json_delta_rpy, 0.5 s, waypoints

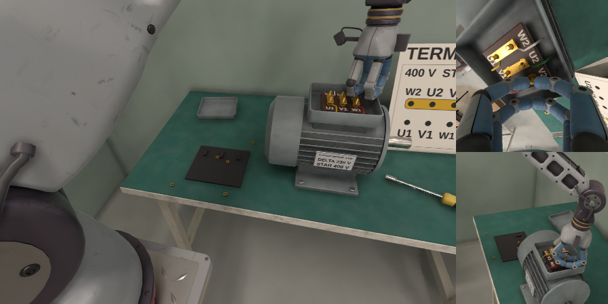R 775 -372 227, -20 -3 -98, 86 -47 -16, 5, tips 18 -10 131, 18 11 131, -18 6 130, -18 -6 130. Base. Camera 225 -215 535, 70 23 -68, 25 -96 -7

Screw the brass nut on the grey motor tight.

{"arm": {"position": {"x": -5.8, "y": 4.2, "z": -1.0}, "rotation": {"roll": -0.2, "pitch": 0.0, "yaw": -19.4}, "grip": 0.00, "thumb": {"thumb_x": 0.0, "thumb_y": 4.1, "thumb_z": -2.7}, "index": {"index_x": 0.0, "index_y": -5.7, "index_z": -1.9}, "middle": {"middle_x": 0.0, "middle_y": -3.3, "middle_z": -1.6}, "ring": {"ring_x": 0.0, "ring_y": 3.3, "ring_z": -1.6}}, "base": {"forward": -0.2, "left": 0.0, "turn_left": 0.0}}
